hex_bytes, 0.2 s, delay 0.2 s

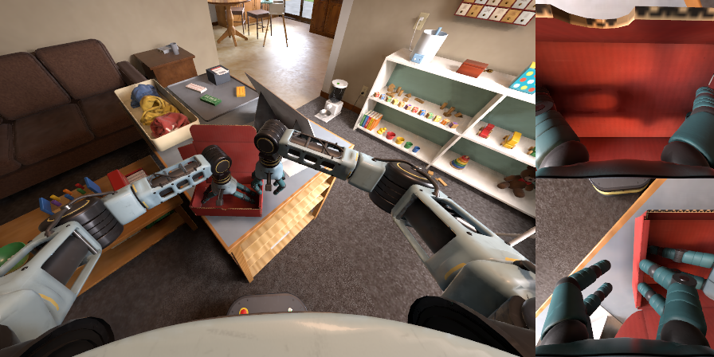R 1 514 353, -3 100 0, -100 -3 2, 37, tips 19 -26 131, 19 27 131, -19 27 131, -19 -26 131. L -149 596 354, -1 100 0, -100 -1 2, 112, tips 19 92 115, 19 -95 112, -19 -95 113, -19 91 115. Base. Head -3 53. Camera 1416, 0 80 61, 100 0 0

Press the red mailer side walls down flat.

8018007D4800800800B348008008008008008008008008008008008007F97E47E98008008000007FE8117EF8008008008008008008008157EA800800800800800
